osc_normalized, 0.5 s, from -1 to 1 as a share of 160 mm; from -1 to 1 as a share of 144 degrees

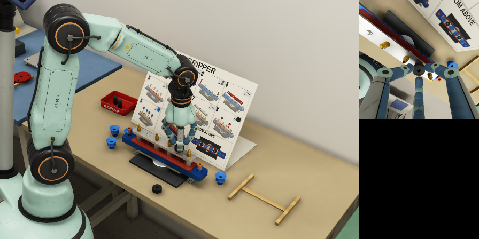R 337 -96 980, 0 1 -100, 42 -91 -1, 27, tips 0 -22 146, 19 11 147, -19 11 147. Base. Camera -428 -1112 1966, 49 65 -58, 81 -59 2

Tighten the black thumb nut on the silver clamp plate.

[-0.002, 0.002, 0.002, 0.003, -0.002, 0.414, 0.84, 0.000, 0.026, -0.002, -0.040, -0.019, -0.010, 0.040, -0.020, -0.009, 0.000, 0.000, 0.000]
